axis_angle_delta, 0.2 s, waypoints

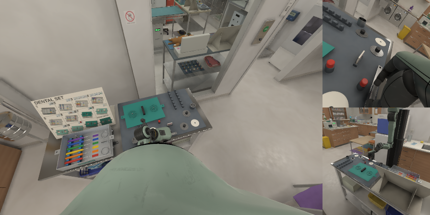R 415 -58 891, 10 0 -99, 14 -99 2, 19, tips 20 30 148, 20 83 150, 8 52 86, -13 48 76. Base. Camera 101 -8 1699, 57 -6 -82, -11 -99 0

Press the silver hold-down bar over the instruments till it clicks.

position: 0.0 0.0 0.4; rotation: -0.98 0.02 0.21 0.3; gripper: 0.4; thumb: 0.3 3.1 -0.9; index: 0.5 -3.1 -1.0; middle: 0.0 0.0 -0.4; ring: 0.0 0.0 -0.2
